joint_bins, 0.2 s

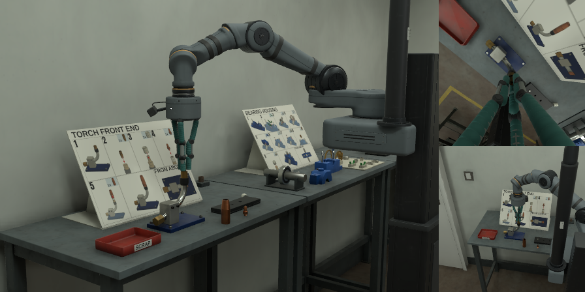R joints -9 -52 55 61 -21 75 133, 444 448 1016, 0 0 -100, 100 -4 0, 11. Torso joints 872. Base. Camera -574 1620 1306, 60 -79 -15, -80 -61 0

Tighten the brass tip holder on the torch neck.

129 127 128 128 128 127 149 0 128 128 128 128
